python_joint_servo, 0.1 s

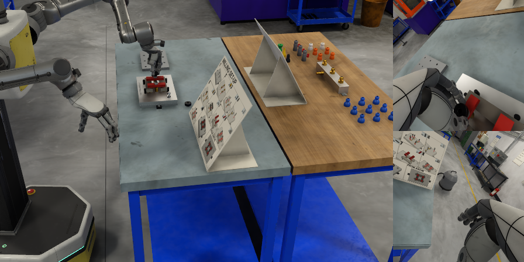R joints 20 106 -11 116 -101 66 -126, 502 -449 212, 0 1 -100, 94 -34 0, 104, tips 9 -10 133, 25 112 135, 6 113 135, -11 113 131. L joints 91 60 -96 116 80 -91 150, 616 250 92, -5 -18 -98, -25 -95 19, 20, tips 15 -31 134, 26 -68 135, 7 -69 135, -11 -43 67. Torso joints 701. Base. Camera 842 -1718 1035, -1 84 -54, 100 2 0
right.servo_j([0.344, 1.843, -0.193, 2.031, -1.769, 1.159, -2.193])
right.gripper.move(0.104)
right.move_thumb(0.009, -0.010, 0.133)
right.move_index(0.025, 0.112, 0.135)
right.move_middle(0.006, 0.113, 0.135)
right.move_ring(-0.011, 0.113, 0.131)
left.servo_j([1.584, 1.048, -1.678, 2.029, 1.389, -1.583, 2.620])
left.gripper.move(0.020)
left.move_thumb(0.015, -0.031, 0.134)
left.move_index(0.026, -0.068, 0.135)
left.move_middle(0.007, -0.069, 0.135)
left.move_ring(-0.011, -0.043, 0.067)
torso.move(0.701)
base.move(0.000, 0.000, 0.000)

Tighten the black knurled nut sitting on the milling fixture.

right.servo_j([0.348, 1.837, -0.194, 2.030, -1.772, 1.165, -2.195])
left.servo_j([1.574, 1.130, -1.717, 2.106, 1.193, -1.398, 2.182])
left.gripper.move(0.006)
left.move_thumb(0.018, -0.061, 0.122)
left.move_index(0.024, -0.053, 0.130)
left.move_middle(0.006, -0.056, 0.129)
left.move_ring(-0.011, -0.043, 0.064)
